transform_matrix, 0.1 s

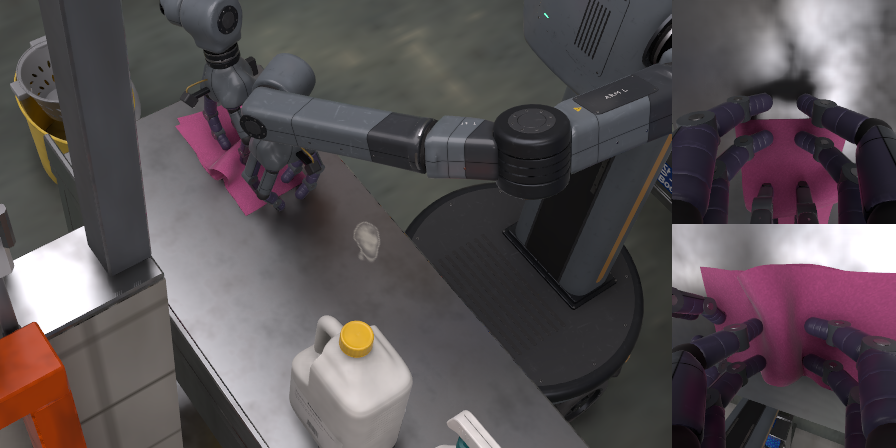R 585 -276 868, -3 33 -94, 6 -94 -34, 41, tips 22 -30 176, 22 31 176, -22 31 176, -22 -30 176. L 580 -159 861, 0 4 -100, 100 1 0, 24, tips 22 22 176, 22 -21 176, -22 -21 176, -22 22 175. Camera 1271 787 2453, -37 -43 -82, -82 58 7
right matrix: 0.998 0.058 -0.029 0.585 0.065 -0.940 0.334 -0.276 -0.007 -0.335 -0.942 0.868; gripper: 0.041; thumb: 0.022 -0.030 0.176; index: 0.022 0.031 0.176; middle: -0.022 0.031 0.176; ring: -0.022 -0.030 0.176
left matrix: -0.007 1.000 0.000 0.580 0.999 0.007 0.041 -0.159 0.041 0.001 -0.999 0.861; gripper: 0.024; thumb: 0.022 0.022 0.176; index: 0.022 -0.021 0.176; middle: -0.022 -0.021 0.176; ring: -0.022 0.022 0.175

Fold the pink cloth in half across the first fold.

right matrix: 0.998 0.056 -0.035 0.584 0.065 -0.938 0.342 -0.277 -0.014 -0.343 -0.939 0.862; gripper: 0.050; index: 0.022 0.039 0.178; middle: -0.022 0.035 0.178; ring: -0.022 -0.031 0.176
left matrix: -0.007 1.000 -0.001 0.581 0.999 0.007 0.042 -0.159 0.042 -0.001 -0.999 0.858; thumb: 0.022 0.021 0.175; index: 0.022 -0.022 0.175; middle: -0.022 -0.022 0.176; ring: -0.022 0.023 0.176
